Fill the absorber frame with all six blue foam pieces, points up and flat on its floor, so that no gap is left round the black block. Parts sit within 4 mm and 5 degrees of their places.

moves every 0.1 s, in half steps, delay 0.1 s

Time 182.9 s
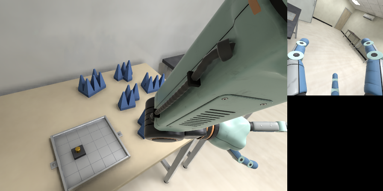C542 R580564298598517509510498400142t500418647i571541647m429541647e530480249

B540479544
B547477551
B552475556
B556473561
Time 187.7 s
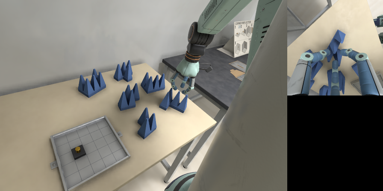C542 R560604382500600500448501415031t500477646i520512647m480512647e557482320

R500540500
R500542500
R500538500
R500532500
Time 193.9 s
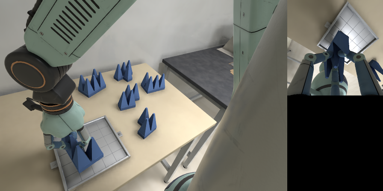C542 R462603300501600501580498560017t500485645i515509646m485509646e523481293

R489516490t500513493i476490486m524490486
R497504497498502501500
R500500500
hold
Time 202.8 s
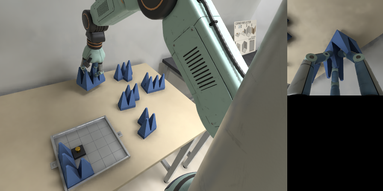C542 R456604400485598510420482557017t500485646i515509646m485509646e517507333

R500492500
hold
hold
R502500486500496500500
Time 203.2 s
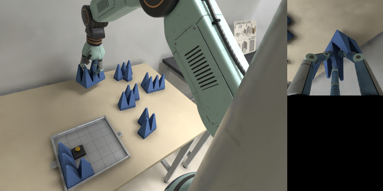C542 R456602400486598510420482557017t500485646i515509646m485509646e517506333

R506500469500488500500
R510500440500478500500
R515500416499468498500
R518498395499456498500t500512494i483491490m516492491
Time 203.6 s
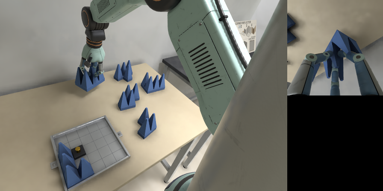C542 R457602390484598509414482547017t500485646i515509646m485509646e519499327

R520498384497448499500t500514492i481489488m518491489
R522500383497446499500t500515492i479488487m520490488
R523500380499444498500t500516491i478488486m521489487
R521500381499442498500
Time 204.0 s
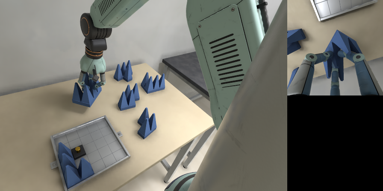C542 R462602365483599502402483511016t500485646i514508646m485509645e525488315

R521500381498442496500
R519500382498444496500
R520498384499446498500
R519500392497454499500
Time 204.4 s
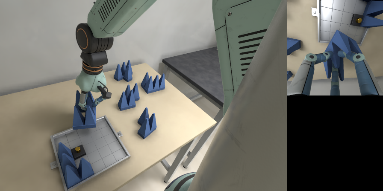C542 R467602338485599496406485468016t500486646i514508646m485509645e530481305

R516504405497462499500
R511510431499474498500
R507514457499484498500
R501510482t500512494i480490489m519491490
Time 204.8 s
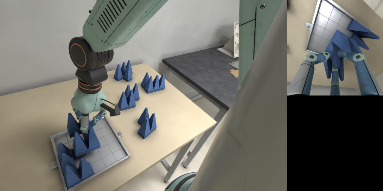C542 R470604320488599493417486446016t500486645i514508646m485509645e532479300

R500504496498498501500t500510495i484492491m515494492
hold
hold
hold
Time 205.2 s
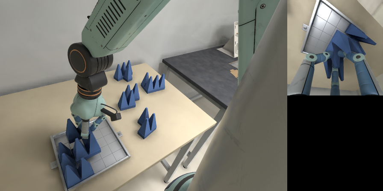C542 R470605319487599492418485445017t500486646i514508646m485509646e532479300

hold
hold
R501508502499500498500
R501516502
R499520503499500498500
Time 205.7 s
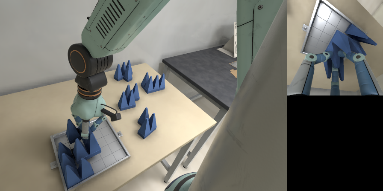C542 R471607319488599492418486445017t500486646i514508646m485509646e530480301

R500520500
R500516500i483493491m516494492
R500514500
R501510497
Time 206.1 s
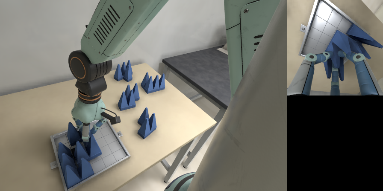C542 R470611319489599491418486445017t500486646i514509646m485509646e527481302

R500506496
R499508498
R500510500
R499512498
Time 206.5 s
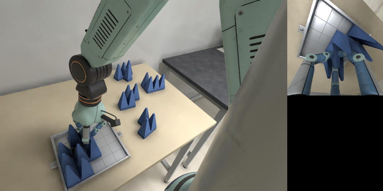C542 R470612319489599491418486445017t500486646i514509646m485509646e526482303

R498516496
R497514497
R497510499
hold
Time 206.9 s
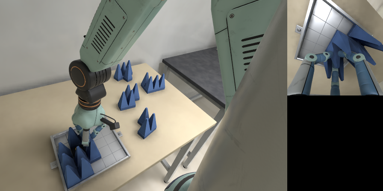C542 R470615318489599491418486445017t500486646i514509646m485509646e524483304

R502502499
Ri481493490m517493491
hold
Rt500512494i479491488m520492489
Rt500513493i477490486m522491487
Rt500511495i482492490m518493491
Rt500504498i493497497m506497497
Rt500499500i501501500m499500500
Rt500496500i503502500m497502500
Rt500495500i504502500m496502500
Rm497502500
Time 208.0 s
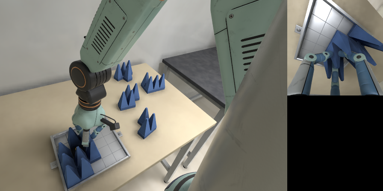C542 R470615318489599491418486445023t500482646i516510646m482510646e524483304

hold
Ri503501500m498501500
R500498500
R500488500m499500500
R500472500i501500500
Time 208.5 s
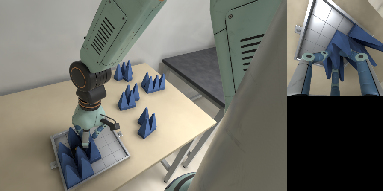C542 R470615318489599491418486445028t500480646i520512646m480512646e525483304

R501448502t500498500m501499500
R505426502t500497501m500500501
R522424510501498497500i500500501
R545434521501496497500
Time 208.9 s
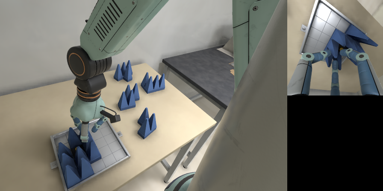C542 R471602318489599492418486445030t500478646i520512646m480512646e535477298

R575458534503494497500t500499500
R597480544504490494500
R607494548505488491500
R613500552507486490500
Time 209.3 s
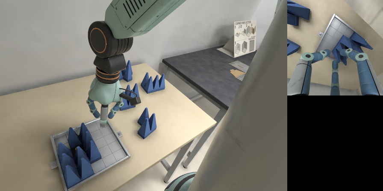C542 R489594327492599493421489440031t500477646i520512647m480512647e548473294

R615504551507486492500
R613508550507488492500
R607522548507488492500
R596534542506490493500
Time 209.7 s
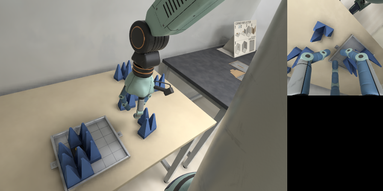C542 R513596338496600497427496432031t500477646i520512647m480512647e554472291

R569534532506494493500
R542528520505496496500
R521516508
hold
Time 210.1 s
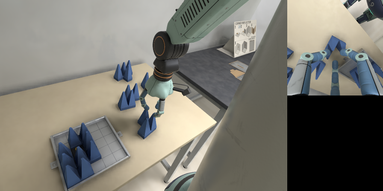C542 R526602344499600500430499429031t500477646i520512647m480512647e553473295

hold
hold
hold
R499514503501500497500
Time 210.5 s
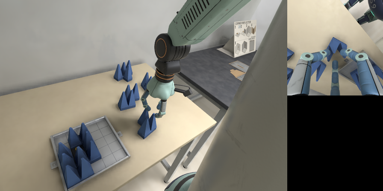C542 R527602344499600500430500429031t500477646i520512647m480512647e553473295

R500528504
R499540503
R500546500
R500544500
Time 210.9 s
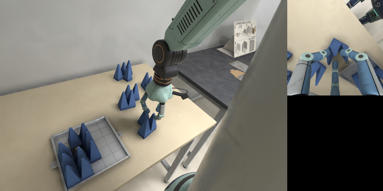C542 R527609344501600501430501429031t500477646i520512647m480512647e549475302

R500534500
R500524500
R500516500
hold
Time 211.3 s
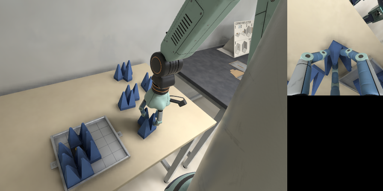C542 R527616344501600501430501429031t500477646i520512647m480512647e546478307

R500502500
Rt500505500i495497500m504497500
hold
Rt500505500i495497500m504497500
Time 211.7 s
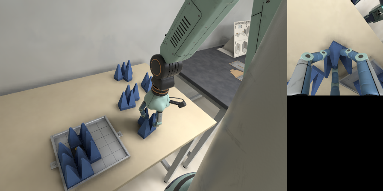C542 R527617344501600501430501429024t500480646i517510647m482510647e546478308

Rt500505500m505498500
Rt500502500i499500499m501500500
Rt500503498i494497497m505498497
Rt500505497i490495495m508496495
Rt500503498i492495497m507496497
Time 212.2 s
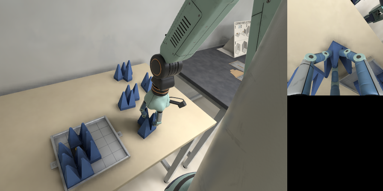C542 R527616344501600501430501429021t500483646i516509647m483509647e546478308

Ri493496497
Rt500503499m506497498
hold
Rm507498497
hold
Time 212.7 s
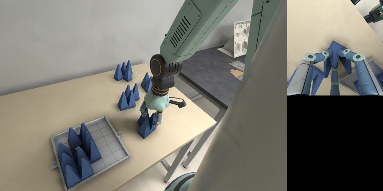C542 R527616344501600501430501429020t500482646i516508647m483508647e546478308

R500498500t500505497i492496496m508497496
R500492500t500509495i486493493m513494493
R500482500t500512494i483491490m517492491
R500468500
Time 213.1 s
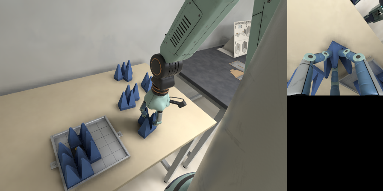C542 R527615344501600501430501429019t500483645i515508647m484508646e547477306

R502456499
R502454499i483492491
R500458500
R498470501
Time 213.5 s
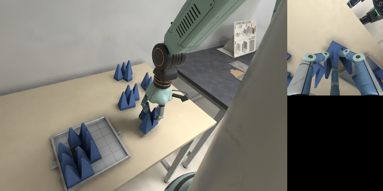C542 R527606344500600501430501429018t500484645i515508646m484508646e552474297

R500482500
hold
hold
hold
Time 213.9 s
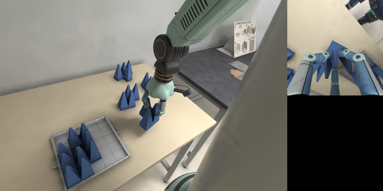C542 R527603344500600501430501429018t500484645i515508646m484508646e553473295

R493488499500506500500
R483470497500514500500
R471448493500526500500
R458432490500540500500
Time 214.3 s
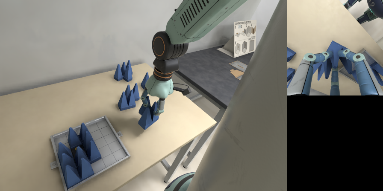C542 R524598344501600501425501434018t500484645i515508646m484508646e554472291

R449438488498554501500i482491490m518492490
R443454486498562501500t500512494i480490488m520490488
R440474488499568503500t500514493i477489486m522489486
R440490488499570503500t500515493m523489486
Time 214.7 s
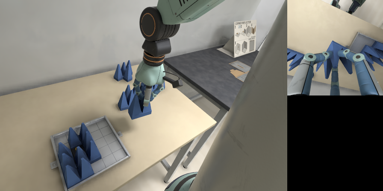C542 R513586341501600501404501471018t500484645i515508646m484508646e556471288

R441500487499568503500
R441502485499568503500
R441500485499570503500
R441500487501570502500
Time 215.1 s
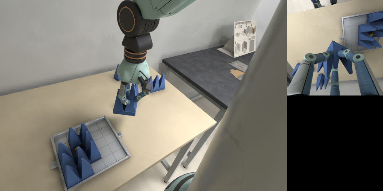C542 R500586338500600500403500523017t500485645i515508646m484508646e551472292

R443500486501570502500
R441500485499572503500
R441500485499570503500
R441500487501568502500
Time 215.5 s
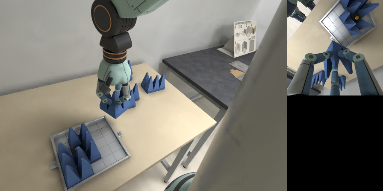C542 R487585335500600500429500570017t500485645i515508646m484508646e545474295

R441500487501568502500
R441500485501570502500
R441500485501570502500i476489485m524489486
R441500485501570502500
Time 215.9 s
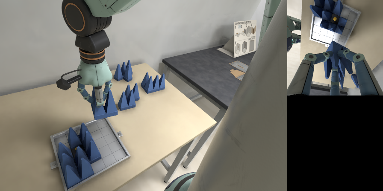C542 R474585332500600501473499596017t500485645i515508646m484508646e537476297

R441500487501570502500
R441500487501570502500
R441498485501570502500
R441500485501570502500
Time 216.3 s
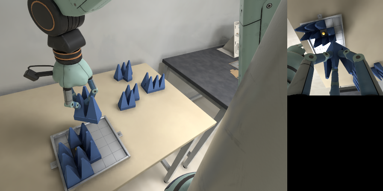C542 R460585328501600502527498596017t500485645i514509646m484509646e528480299

R441500487501568502500
R443502486501566502500
R446508487501556502500
R453518488500546500500
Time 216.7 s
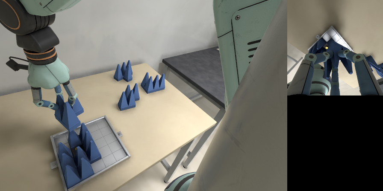C542 R448586325501600502570498571017t500485645i514509646m484509646e519485300

R468538492500532500500t500513493i476489485m525490485
R480558496501518502500
R493568499501508502500
R499566498
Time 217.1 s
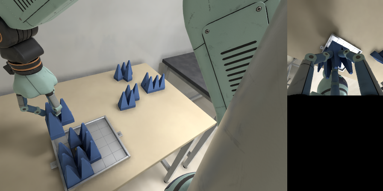C542 R441597324502600502584498555017t500486645i514509646m484509646e511490301

R500550500
R500530500
R502512499
hold
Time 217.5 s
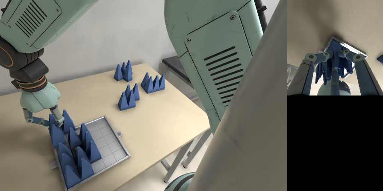C542 R441605324502600502584498555017t500486645i514509646m484509646e508492303

R501500502
hold
hold
Rt500512494i475490485
hold
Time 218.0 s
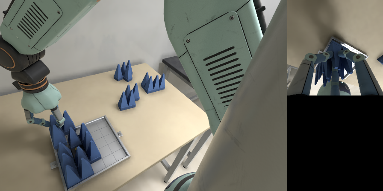C542 R441605324502600502584498555017t500486645i514509646m484509646e508492303

hold
R496508500502498495500
R493518499503498492500
R495522498502498495500m526490484
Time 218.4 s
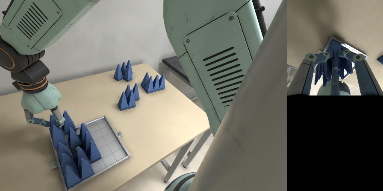C542 R441606324504600503583495556017t500486645i514509646m484509646e506494303

R497520499
R500518500
R503516501
R504510500
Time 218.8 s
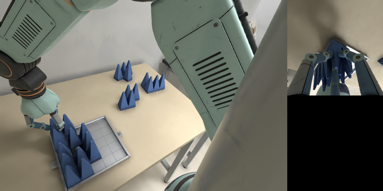C542 R441611324505600503583494556017t500486645i514509646m484509646e504496303

R506506499
R504508500
R502510499
R500512500
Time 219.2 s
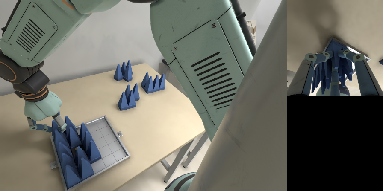C542 R442613324505600503583494556017t500486645i514509646m484509646e504497304

R498516501
R498516501t500508496i477492487m524492487
R500510500t500505498i481493490m520495490
R500506500
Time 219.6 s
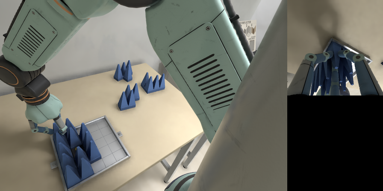C542 R441615324505600503583494556017t500485645i514509646m484509646e502498304

Rt500506497i480493489m522493488
Rt500509496i478492487m524492486
Rt500511495i476491485m526491484
Ri475490485m527491484
Rm526491485
Rt500508496i480492489m520492489
Rt500503499i493497497m507498497
Rt500499500i501501500m499501500
Rt500497500i503502500m497502500
Rt500495500i504502500m497502500
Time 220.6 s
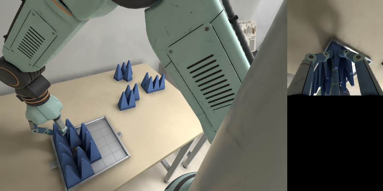C542 R441616324505600503583494556021t500484645i516510646m482510646e502498304

hold
hold
Rm498501500
R500498500
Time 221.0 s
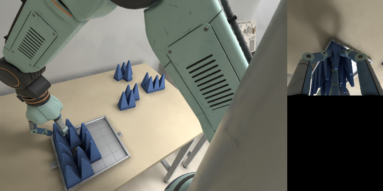C542 R441616324505600503583494556027t500480645i519511647m480511646e502498304

R500488500
R500472500i501501500m500501500
R500448500t500498501m501500500
R500432500t500497501i501500500
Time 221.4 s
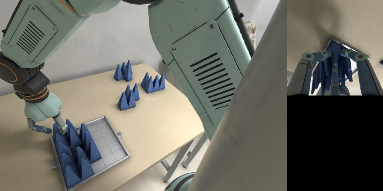C542 R441610324505600503583494556029t500480645i519512647m479512646e505495303

R502434504i501500500
R506448513
R519470537501498497500
R532488562
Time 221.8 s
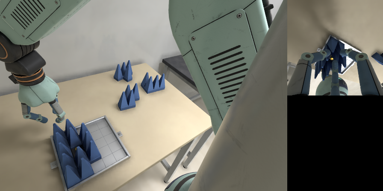C542 R444598328506600504582493557030t500477646i520512647m480512646e510491303

R544498588502496499500
R551500604501494497500
R557500611503494497500
R557500611503494497500
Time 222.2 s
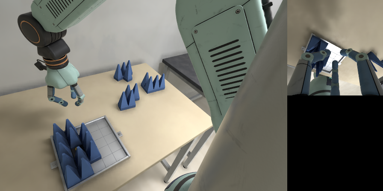C542 R454598349507600505580492560030t500477646i520512647m480512646e515491310

R558500614503492497500
R557500611503494497500
R557500612505494498500
R557502612505492498500
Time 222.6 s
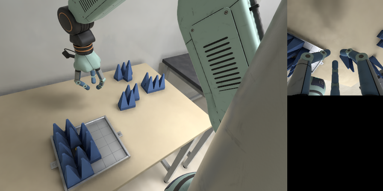C542 R467598374508599507577489563030t500477646i520512647m480512646e519494320

R557500612503492497500
R557500612503494497500
R557500611505494498500
R557502611505494498500
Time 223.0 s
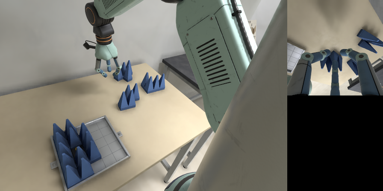C542 R479598399509599509573487567030t500477646i520512647m480512646e522500331

R558502610503494497500
R556502609503494497500
R553506603504494498500
R546510591504496498500
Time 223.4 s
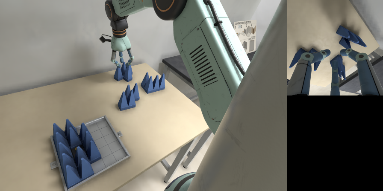C542 R492598423511599511570485570030t500477646i520512647m480512646e525512343

R534516566504496498500
R519520537
R507512516
R502506504
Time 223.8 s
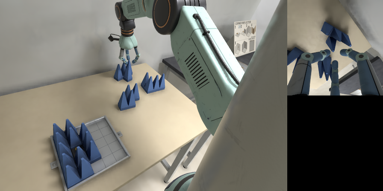C542 R497602433511599512568484571030t500477646i520512647m480512646e527520350

hold
hold
hold
R499514498
R500530496
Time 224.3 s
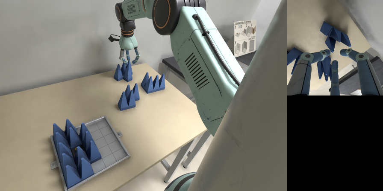C542 R497602433511599512568483571030t500477646i520512647m480512646e527520349

R501542497
R500546500
R500542500
R500536500
